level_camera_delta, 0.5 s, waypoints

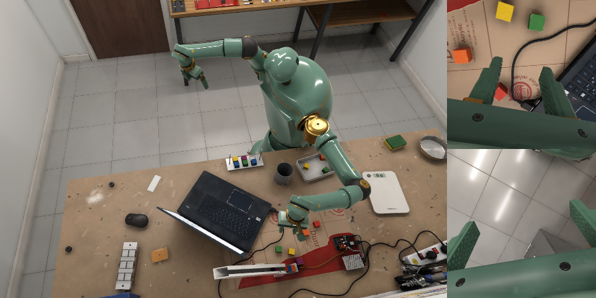R -130 1014 1031, 25 96 13, 76 -12 -64, 110. L 268 1148 317, -2 99 -14, -99 0 12, 46. Base. Camera 2036, 0 85 53, 100 0 0

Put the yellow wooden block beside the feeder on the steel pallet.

R500500500 L533546440493505501500 B500500500
